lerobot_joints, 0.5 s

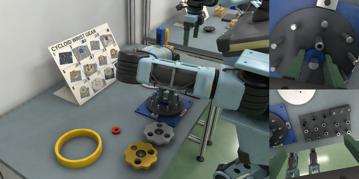R joints 131 49 -89 122 -69 97 -106, 383 -201 268, 0 0 -100, 0 -100 0, 110. L joints 113 15 -109 108 -93 72 3, 389 17 40, 0 0 -100, -100 1 0, 35. Torso joints 454. Base. Camera 12 855 688, 46 -70 -54, -84 -54 0
{"right_j1.pos": 131.4, "right_j2.pos": 49.3, "right_j3.pos": -88.5, "right_j4.pos": 121.7, "right_j5.pos": -69.4, "right_j6.pos": 97.3, "right_j7.pos": -106.1, "right_grip.pos": 100, "left_j1.pos": 113.3, "left_j2.pos": 14.6, "left_j3.pos": -109.1, "left_j4.pos": 107.9, "left_j5.pos": -93.3, "left_j6.pos": 71.9, "left_j7.pos": 2.9, "left_grip.pos": 32, "t1.pos": 454.4, "forward.pos": 0.0, "left.pos": 0.0, "turn_left.pos": 0.0}

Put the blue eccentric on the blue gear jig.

{"right_j1.pos": 131.4, "right_j2.pos": 49.3, "right_j3.pos": -88.5, "right_j4.pos": 121.7, "right_j5.pos": -69.4, "right_j6.pos": 97.3, "right_j7.pos": -106.1, "right_grip.pos": 100, "left_j1.pos": 113.3, "left_j2.pos": 14.5, "left_j3.pos": -109.1, "left_j4.pos": 107.8, "left_j5.pos": -93.2, "left_j6.pos": 71.9, "left_j7.pos": 2.9, "left_grip.pos": 46, "t1.pos": 454.3, "forward.pos": -0.1, "left.pos": -0.1, "turn_left.pos": 0.0}
